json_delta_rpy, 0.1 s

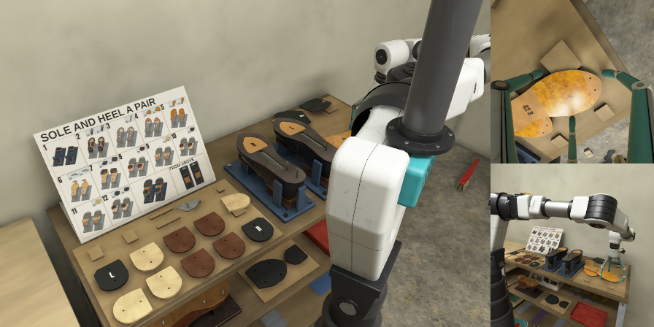R 193 -712 24, 0 0 -100, -100 2 0, 136, tips 0 -74 199, 65 37 199, -65 38 200. Base. Camera -67 510 823, 42 -66 -62, -84 -54 0

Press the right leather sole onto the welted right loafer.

{"arm": {"grip": 0.76, "thumb": {"thumb_x": 0.0, "thumb_y": 3.2, "thumb_z": 0.0}, "index": {"index_x": -3.3, "index_y": -2.1, "index_z": 0.0}, "middle": {"middle_x": 2.3, "middle_y": -1.2, "middle_z": 0.1}}}
